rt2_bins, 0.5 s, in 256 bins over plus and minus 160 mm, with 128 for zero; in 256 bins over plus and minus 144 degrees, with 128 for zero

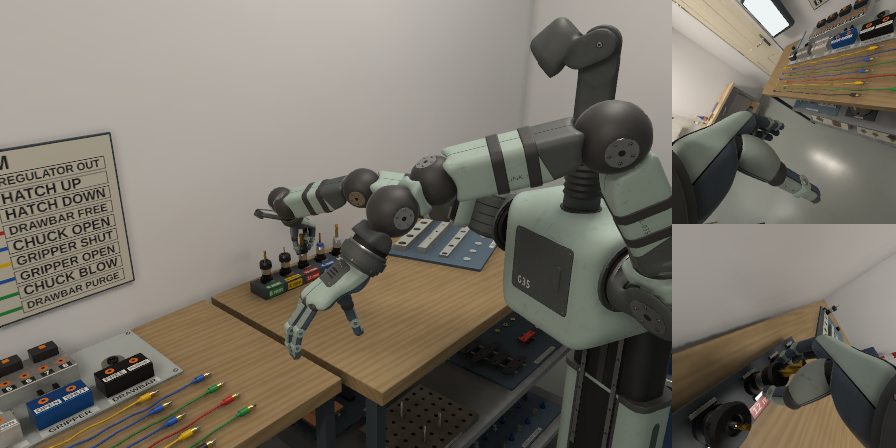R 348 -715 950, -1 0 -100, -81 -58 1, 27, tips 12 18 104, 20 59 105, 5 58 105, -9 35 49. L 571 72 1154, 0 0 -100, -100 0 0, 81, tips 13 10 103, 18 -89 104, 3 -89 105, -11 -90 102. Base. Camera 804 720 1579, -34 -87 -35, -93 37 -3

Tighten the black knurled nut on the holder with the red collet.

0 128 128 128 128 128 125 150 126 117 130 129 134 129 128 133 129 128 128 129 128 128 128 128 128 128 0 128 128 128 128 128 128 128 128 128 128 128 128 128 128 128
